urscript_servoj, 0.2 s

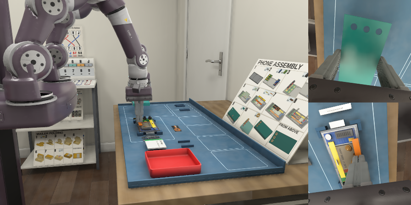R joints -29 23 29 100 0 27 -60, 383 -13 51, 0 0 -100, -100 1 0, 0. L joints 6 16 33 100 0 31 -97, 415 227 77, 0 0 -100, 100 -1 0, 75. Torso joints 660. Base. Camera 274 -927 324, 18 96 -22, 98 -18 -1
servoj([-0.4999, 0.4055, 0.5032, 1.7532, -0.0070, 0.4740, -1.0503]) # right
rq_move(254) # right
servoj([0.1044, 0.2754, 0.5788, 1.7401, -0.0047, 0.5486, -1.6850]) # left
rq_move(51) # left
set_torso([0.660])
set_base([0.000, 0.000, 0.0000])

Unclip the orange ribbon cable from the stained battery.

servoj([-0.5308, 0.3611, 0.5269, 1.8107, -0.0066, 0.4385, -1.0196]) # right
rq_move(255) # right
rq_move(78) # left
set_base([0.000, 0.000, 0.0004])
